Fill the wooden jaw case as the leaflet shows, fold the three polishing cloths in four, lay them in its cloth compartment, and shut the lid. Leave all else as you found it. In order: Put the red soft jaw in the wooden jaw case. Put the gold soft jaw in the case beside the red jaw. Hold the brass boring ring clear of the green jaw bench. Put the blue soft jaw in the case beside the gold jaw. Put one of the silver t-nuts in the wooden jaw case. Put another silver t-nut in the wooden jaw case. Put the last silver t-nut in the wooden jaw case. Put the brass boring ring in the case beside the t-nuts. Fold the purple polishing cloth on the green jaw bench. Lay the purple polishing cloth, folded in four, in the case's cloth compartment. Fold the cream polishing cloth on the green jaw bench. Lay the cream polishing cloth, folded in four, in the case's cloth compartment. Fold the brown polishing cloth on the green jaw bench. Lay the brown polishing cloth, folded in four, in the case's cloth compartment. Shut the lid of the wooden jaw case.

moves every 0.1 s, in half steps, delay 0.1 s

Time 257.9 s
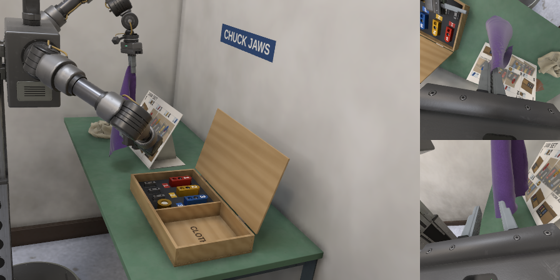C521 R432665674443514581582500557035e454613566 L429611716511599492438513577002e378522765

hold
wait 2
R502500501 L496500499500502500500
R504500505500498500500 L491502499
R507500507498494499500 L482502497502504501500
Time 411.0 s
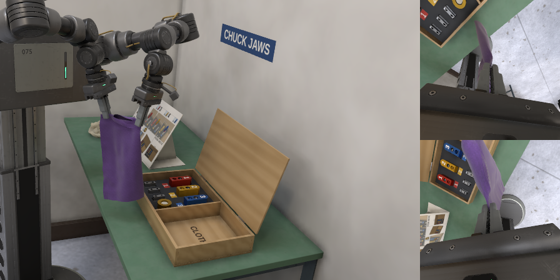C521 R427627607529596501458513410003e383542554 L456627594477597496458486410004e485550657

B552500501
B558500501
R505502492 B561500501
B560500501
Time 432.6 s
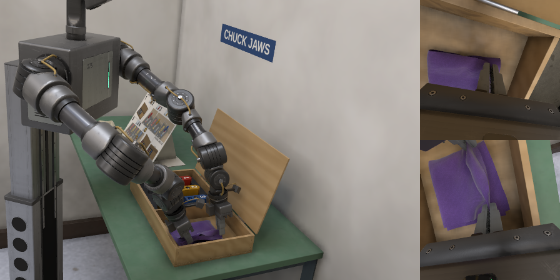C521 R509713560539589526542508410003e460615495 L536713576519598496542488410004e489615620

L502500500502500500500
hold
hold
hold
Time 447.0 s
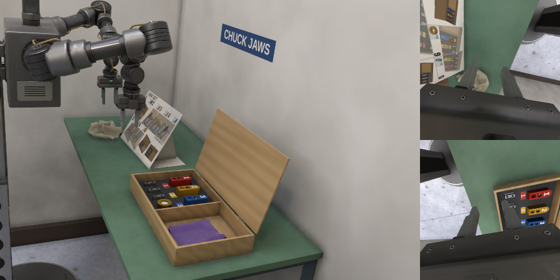C521 R437655665500600499590501544045e463556617 L397660751500600500410500456045e374561797

hold
hold
hold
hold
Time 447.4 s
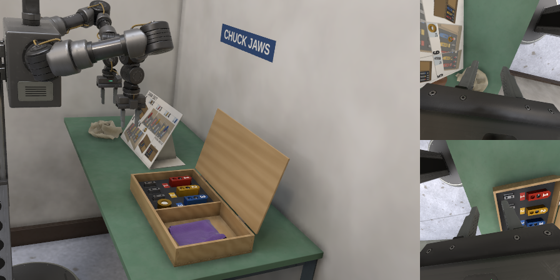C521 R437655665500600500590500544045e463556618 L397660751500600500410500455045e373561798

hold
L500502507500496500515
L499506514500490500500
L499512527500482500500
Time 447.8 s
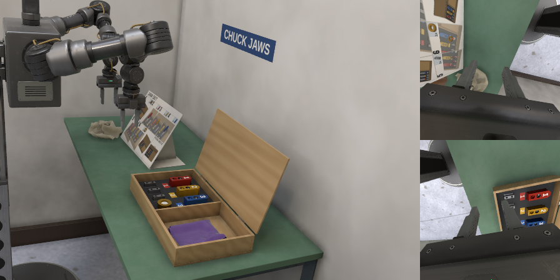C521 R437655665500600500590500544045e463556618 L397660751500600500411500454057e373561798

L497516540500476500500
L496522552500468500500
L496524562500462500500
L494528564500460500500
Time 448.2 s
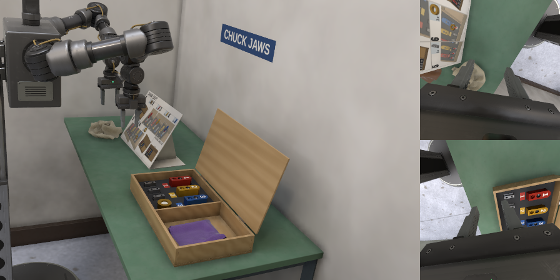C521 R437655665500600500590500544045e463556618 L397663759500600500420500440060e368564802

L496526565500458500500
L497526563500458500500
L496526565500458500500
L494526564501460498500e461518521
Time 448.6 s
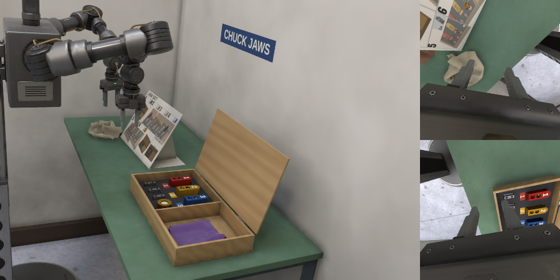C521 R437655665500600500590500544045e463556618 L396668771499600500439499421060e360568808

L494526564501460498500e463516519
L497526563501460498500e463522519
L497526563500460500500e463538519
L496526565500458500500
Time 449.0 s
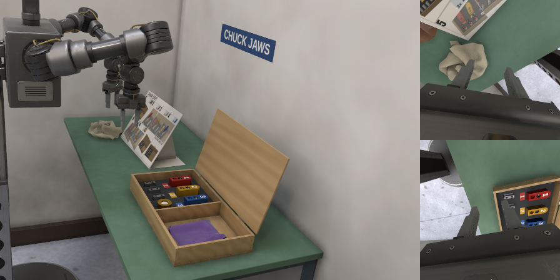C521 R437655665500600500590500544045e463556618 L395673783500600500461500408060e353572812

L496526565500458500500
L496528565500460500500
L496528562500460500500
L497526563501460498500
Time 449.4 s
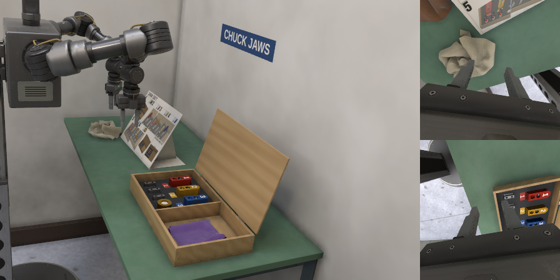C521 R437655665500600500590500544045e463556618 L395678795499600500487499401060e347578815

L497526563501458498500
L496526565501458498500
L494526564500460500500
L496524558500464500500
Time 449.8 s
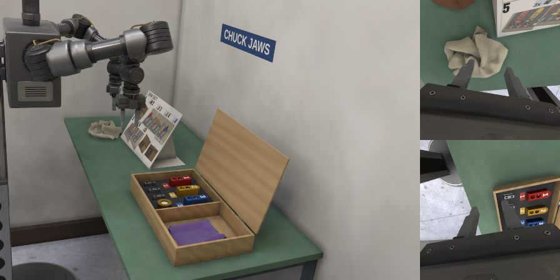C521 R437655665500600500590500544045e463556618 L394684808500600500517500401060e342583816

L498520549500470500500
L499514537501476498500
L499510524501484498500
L499504512
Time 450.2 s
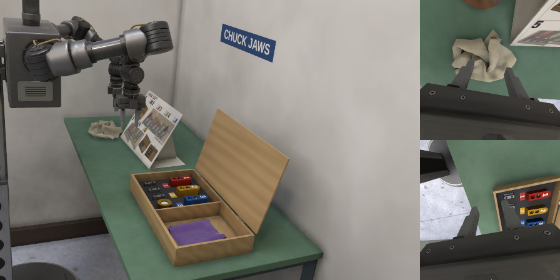C521 R437655665500600500590500544045e463556618 L394687815500600500532500405060e341585816

L499502504502496501500
hold
hold
hold
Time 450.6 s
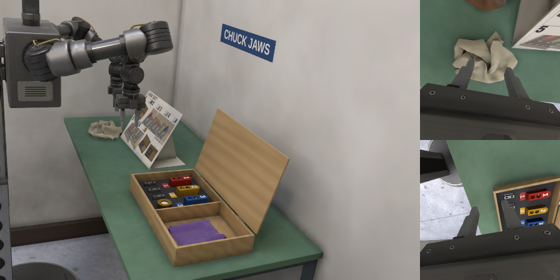C521 R437655665500600500590500544045e463556618 L393687816500600500535500406060e342586816

L501504498500500500490
L504512498
L507524498
L512532497500498500500
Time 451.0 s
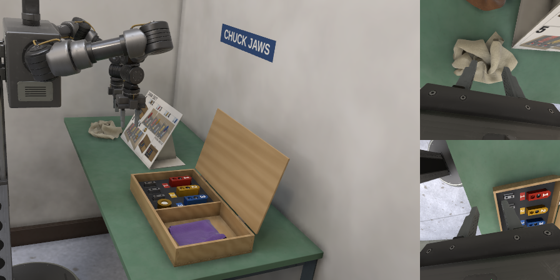C521 R437655665500600500590500544045e463556618 L394690816500600500535500406050e343587816

L517542498
L518550499500496500500
L518554499500496500500
L517552498e528526486
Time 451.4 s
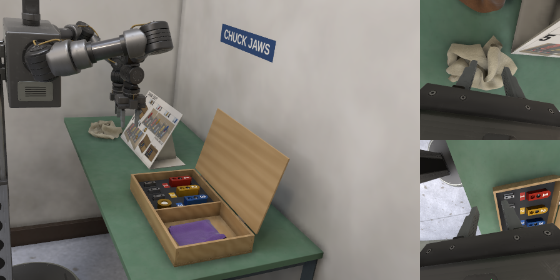C521 R437655665500600500590500544045e463556618 L397697816499600500536500407050e347591815

L515548497498496499500
L511544498
L508540499
L504536498
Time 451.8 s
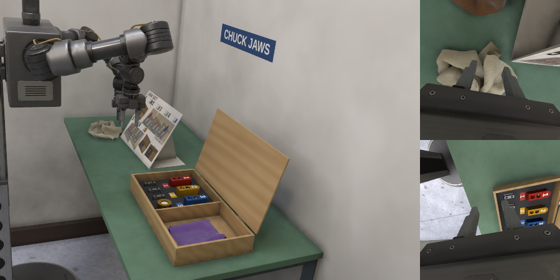C521 R437655665500600500590500544045e463556618 L399706815500600499538499408050e352596812

L501534498
L500532500
L500528500
L500524500
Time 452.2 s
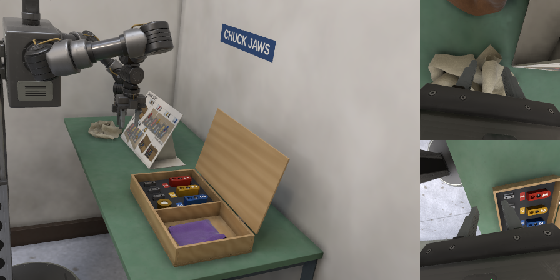C521 R437655665500600500590500544045e463556618 L400712815500600499538499408050e354601811

L500516500
L500512500
hold
hold
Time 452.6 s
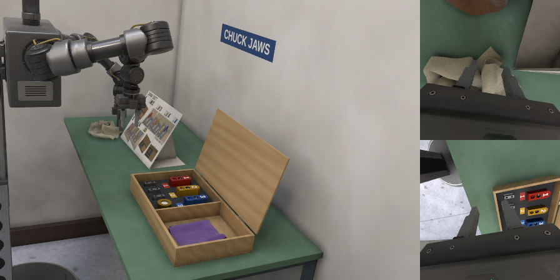C521 R437655665500600500590500544045e463556618 L400716815500600499538499408050e355603810

hold
L499502502503498500500
L499506502
hold
hold
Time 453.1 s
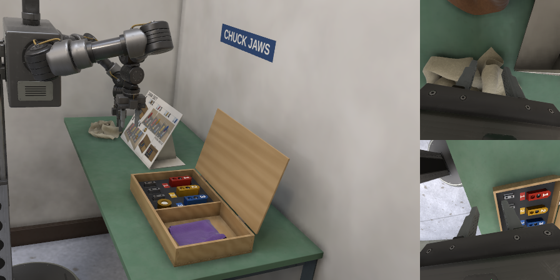C521 R437655665500600500590500544045e463556618 L400716816500600500539500408050e355604810

hold
L498500499500500500497
hold
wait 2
L500500500500500500497
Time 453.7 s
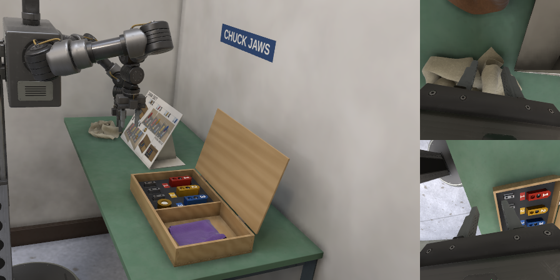C521 R437655665500600500590500544045e463556618 L400717816500600501539500408047e355604810

hold
L500500500500500500497
hold
L500500500500500500497
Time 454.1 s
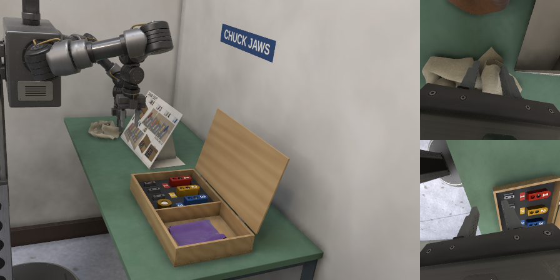C521 R437655665500600500590500544045e463556618 L400717816500600500539500408041e355604810

hold
L500498500500500500497
hold
L500498500500500500497
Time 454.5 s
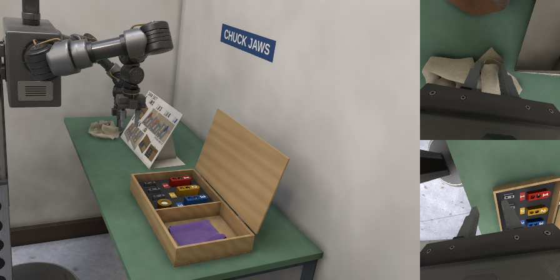C521 R437655665500600500590500544045e463556618 L400716816500600500539500408035e355604810

hold
L500500500500500500497
hold
L500500500500500500497
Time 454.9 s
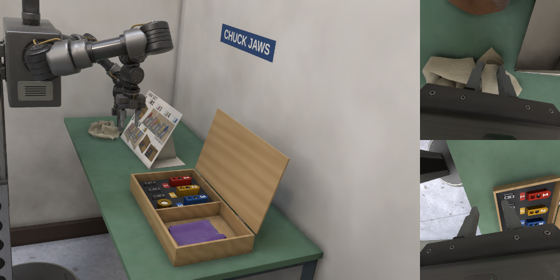C521 R437655665500600500590500544045e463556618 L400716816500600500539500408029e355604810

hold
L500500500500500500497
hold
L498500499500500500497
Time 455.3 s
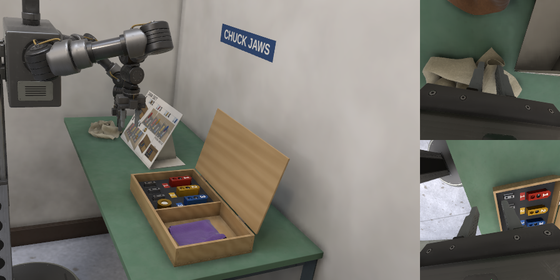C521 R437655665500600500590500544045e463556618 L400717816500600500539500408023e355604810

hold
L500500500500500500497
hold
L501500498500500500497
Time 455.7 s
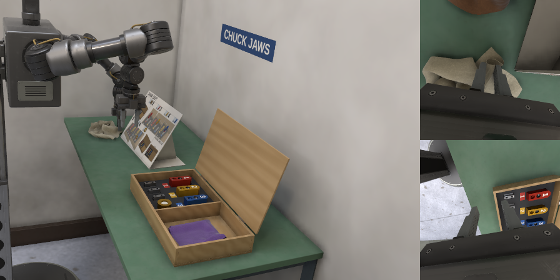C521 R437655665500600500590500544045e463556618 L400717816500600500539500408017e355604810

hold
L498500499500500500497
hold
L500498500500500500497
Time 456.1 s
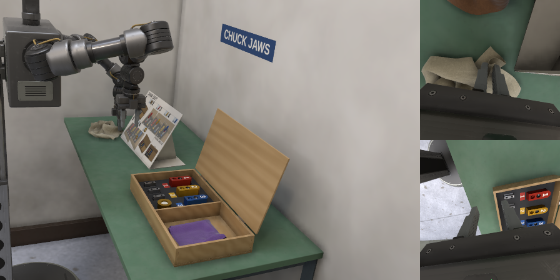C521 R437655665500600500590500544045e463556618 L400717816500600500539500408011e355604810

hold
L500498500500500500497
L500500500
hold
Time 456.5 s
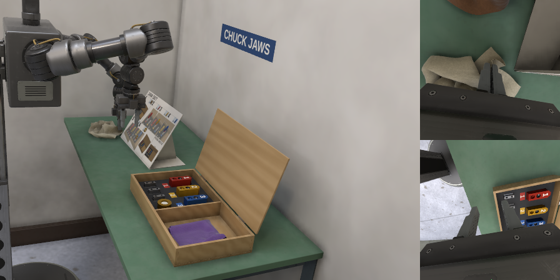C521 R437655665500600500590500544045e463556618 L400717816500600500539500408002e355604810

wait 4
L498496499
L498492499
L497486500
L496482499
L493476500
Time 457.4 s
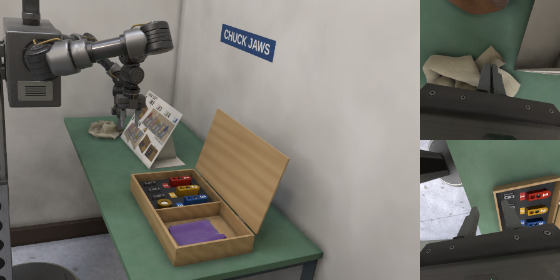C521 R437655665500600500590500544045e463556618 L400715816500600500539500408002e355603810

L494472498
L493470500
L492468497
L490468497
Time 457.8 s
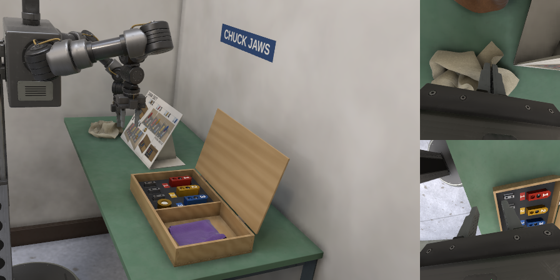C521 R437655665500600500590500544045e463556618 L398711815500600500539500408002e352600812

L489466494
L486466492
L483464487
L479464484
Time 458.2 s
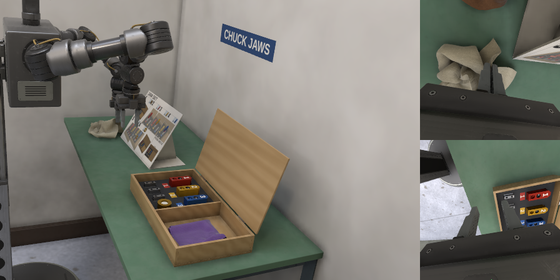C521 R437655665500600500590500544045e463556618 L396704815500600500539500408002e348596814

L477462485
L478462483e473472509
L478462483e471470508
L478462483e474474508
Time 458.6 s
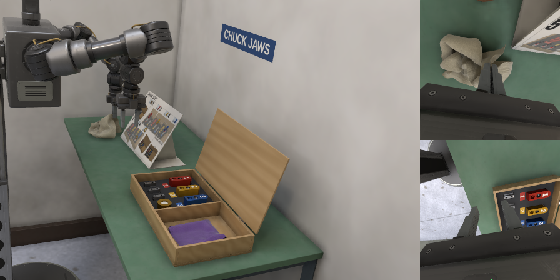C521 R437655665500600500590500544045e463556618 L392698812500600501539500408002e343592816

L478462483e470478507
L479466484e474480505
L483470487
L487478490
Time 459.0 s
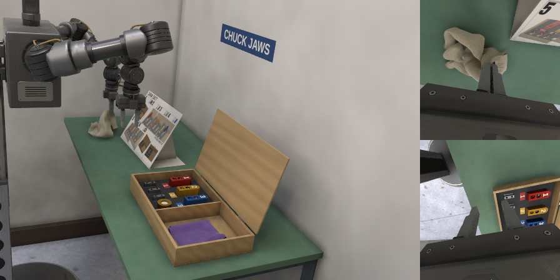C521 R437655665500600500590500544045e463556618 L388691809500600501539500408002e338587817

L492488494
L497492498
hold
hold
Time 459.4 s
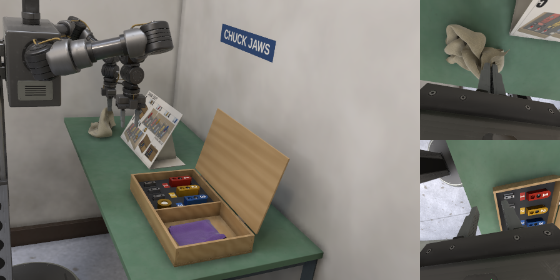C521 R437655665500600500590500544045e463556618 L387688807500600500539500408002e336586818

hold
hold
hold
hold
